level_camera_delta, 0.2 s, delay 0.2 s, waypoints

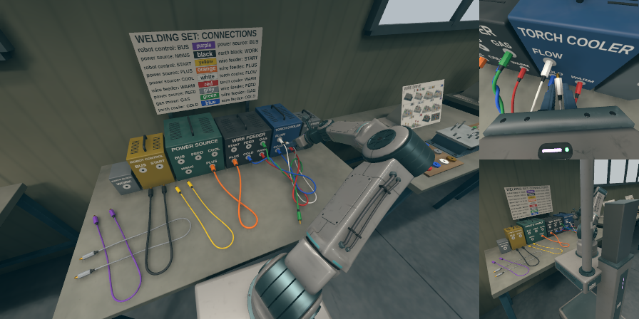R 270 559 730, -44 73 53, 77 0 64, 15. Base. Camera 681, 0 67 74, 100 0 0

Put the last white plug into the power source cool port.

R470430480501500501485 B500500500
